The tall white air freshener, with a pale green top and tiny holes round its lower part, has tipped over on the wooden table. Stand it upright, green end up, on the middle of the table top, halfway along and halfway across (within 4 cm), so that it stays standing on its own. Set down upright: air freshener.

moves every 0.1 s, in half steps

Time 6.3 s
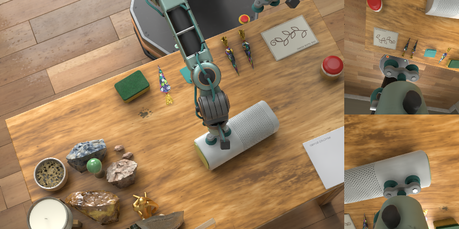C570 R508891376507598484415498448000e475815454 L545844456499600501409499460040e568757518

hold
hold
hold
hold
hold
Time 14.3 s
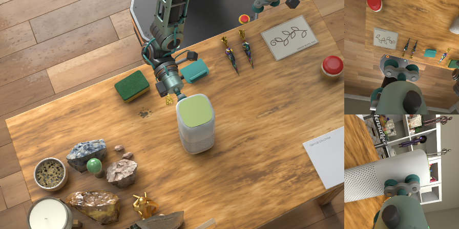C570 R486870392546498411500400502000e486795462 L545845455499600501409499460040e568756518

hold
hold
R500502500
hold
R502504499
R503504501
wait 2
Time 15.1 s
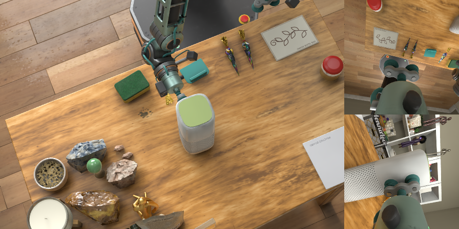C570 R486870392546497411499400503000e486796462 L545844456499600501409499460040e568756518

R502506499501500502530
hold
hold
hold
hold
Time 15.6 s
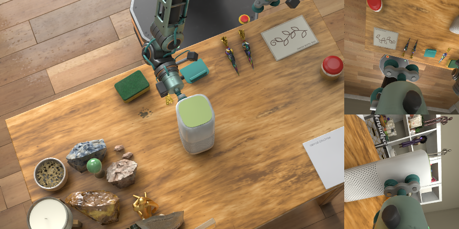C570 R486871392546498411500400502040e486796462 L545845455499600501409499460040e568756518

hold
hold
hold
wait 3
R498500501
R497500503
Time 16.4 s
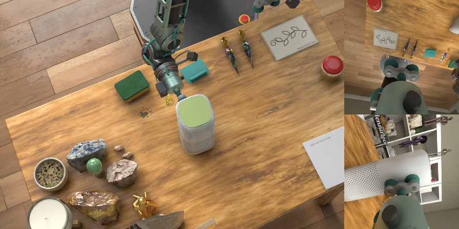C570 R486871392546498411500400502040e486796462 L545844455499600501409499460040e568756518

R496500508
R495498510
R493496515
R489496521
R484494527
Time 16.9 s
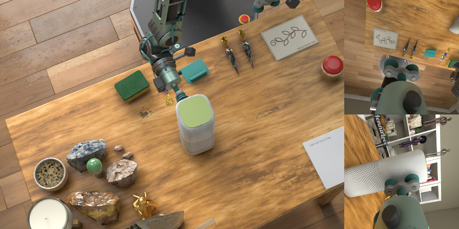C570 R484870396546498411500400502040e485794462 L545845455499600501409499460040e568756518

R482492532
R480486539
R478480544
R478478544
R480480539
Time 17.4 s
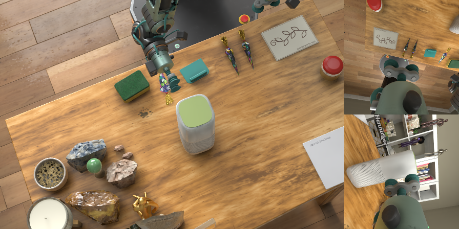C570 R478866407546498411500400502040e483789462 L545844455499600501409499460040e568756518

R484482532
R486486526
R492492518
R496496512
hold
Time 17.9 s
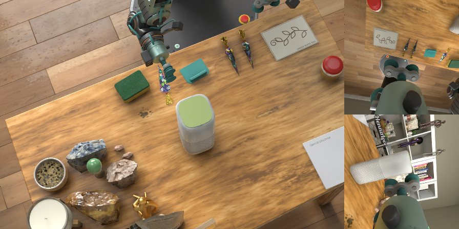C570 R475863413546498411500400502040e482785463 L545845455499600501409499460040e568756518

hold
hold
hold
hold
hold
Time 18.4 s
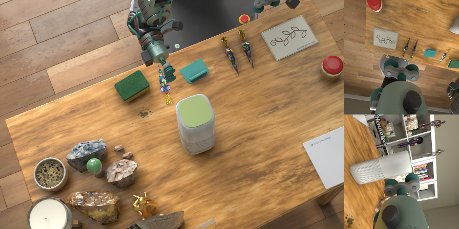C570 R475863413546498411500400502040e482786463 L545845455499600501409499460040e568756518

hold
hold
hold
hold
hold
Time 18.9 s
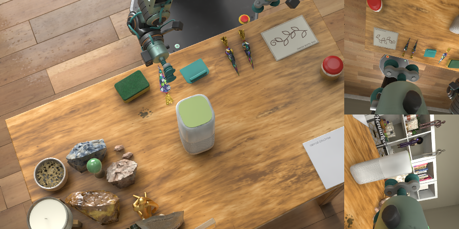C570 R475863413546498411500400502040e482786463 L545845455499600501409499460040e568756518

done
